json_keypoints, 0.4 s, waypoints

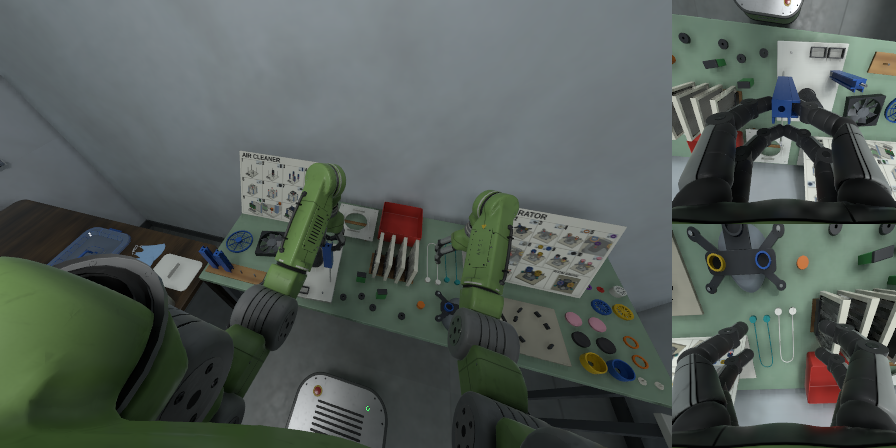R 578 -247 210, 0 0 -100, 0 100 0, 78, tips 18 -47 146, 18 47 147, -18 47 147, -18 -47 147. L 492 154 273, 0 -1 -100, -9 100 -1, 14, tips 18 12 146, 18 -18 146, -18 -5 145, -18 5 145. Base. Head 16 52. Camera 107 20 882, 59 17 -79, 27 -96 0
{"right": {"points": [578.7, -246.8, 329.6, 578.5, -295.8, 209.6, 578.5, -197.8, 209.6], "thumb": [18.4, -47.4, 146.3], "index": [18.4, 46.6, 146.9], "middle": [-18.4, 46.6, 146.9], "ring": [-18.4, -46.7, 146.8]}, "left": {"points": [492.2, 154.6, 392.6, 490.6, 170.4, 272.4, 493.8, 137.0, 272.7], "thumb": [17.9, 12.0, 145.7], "index": [18.4, -17.6, 146.0], "middle": [-18.4, -4.7, 145.3], "ring": [-18.4, 5.0, 145.1]}, "base": [0.0, 0.0, 0.000], "head": [0.277, 0.901]}

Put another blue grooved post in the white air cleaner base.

{"right": {"points": [578.7, -246.6, 329.6, 578.5, -295.7, 209.6, 578.5, -197.4, 209.6], "index": [18.4, 47.0, 146.4], "middle": [-18.4, 47.0, 146.4], "ring": [-18.4, -47.1, 146.4]}, "left": {"points": [492.2, 154.0, 312.3, 491.7, 163.8, 192.3, 493.6, 143.4, 192.4], "thumb": [18.1, -9.2, 134.6], "index": [18.4, 14.2, 129.7], "middle": [-18.4, 22.9, 127.0], "ring": [-18.4, -22.0, 128.1]}, "base": [0.0, 0.1, 0.000], "head": [0.275, 0.901]}
